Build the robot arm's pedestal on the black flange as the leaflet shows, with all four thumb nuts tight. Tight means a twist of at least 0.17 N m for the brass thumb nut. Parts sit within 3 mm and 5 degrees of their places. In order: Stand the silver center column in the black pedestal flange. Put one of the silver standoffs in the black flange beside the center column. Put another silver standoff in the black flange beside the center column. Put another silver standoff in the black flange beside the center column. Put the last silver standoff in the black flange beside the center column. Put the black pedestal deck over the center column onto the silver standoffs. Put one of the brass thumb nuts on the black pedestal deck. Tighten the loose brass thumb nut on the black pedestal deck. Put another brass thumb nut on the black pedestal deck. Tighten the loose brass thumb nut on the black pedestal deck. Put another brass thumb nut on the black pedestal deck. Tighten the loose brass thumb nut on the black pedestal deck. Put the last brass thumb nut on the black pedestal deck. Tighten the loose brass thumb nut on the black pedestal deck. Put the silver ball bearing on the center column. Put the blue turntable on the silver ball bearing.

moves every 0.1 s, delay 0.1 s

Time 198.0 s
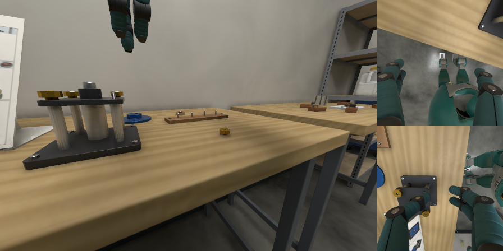C515 R480482301500600500547500412034t500474646i512525647m488525646e548427333 L433482249500600500577500564126t500575645i512426647m488426647e382443199

hold
hold
hold
hold
hold
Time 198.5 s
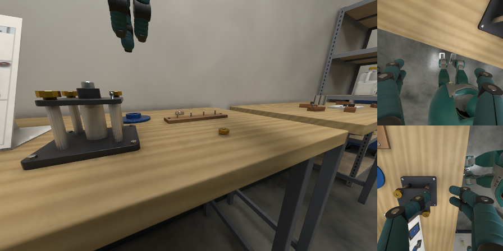C515 R480482301500600500547500412034t500474646i512525647m488525646e548427332 L433482249500600500577500564126t500575645i512426647m488426647e381443200

hold
R510504506500485500500
R522508513500470500500
R533515520500461500500
R540521524500455500500
R540524524500452500500e549522499
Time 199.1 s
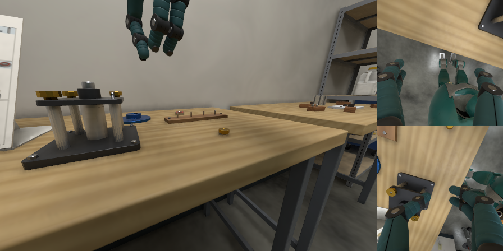C515 R488486306500600500576500435034t500474646i512525647m488525646e558433334 L433482249500600500577500564126t500575645i512426647m488426647e381443199

R539525524500450499500e548517493
R537526522500451499500
R536528521500451500500
R535529521500452500500
R533529520501452500500
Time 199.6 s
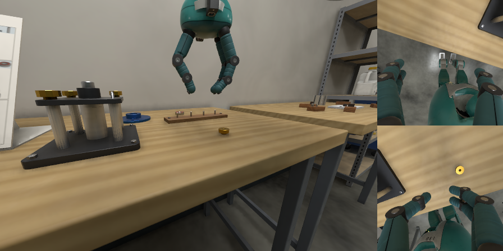C515 R509500318500600499598500521034t500474646i512525647m488525646e583443330 L433482249500600500577500564126t500575645i512426647m488426647e381443199

R526523516501456500500
R518516511500461500500
R509509506500475500500
hold
R500501500501498500500
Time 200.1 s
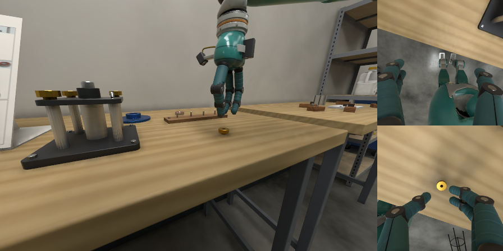C515 R522511326500600499559500580034t500474646i512525647m488525646e596447323 L433482249500600500577500564126t500575645i512426647m488426647e381443199

hold
R500500500500500500500
R499509501
R499522502
R499526501
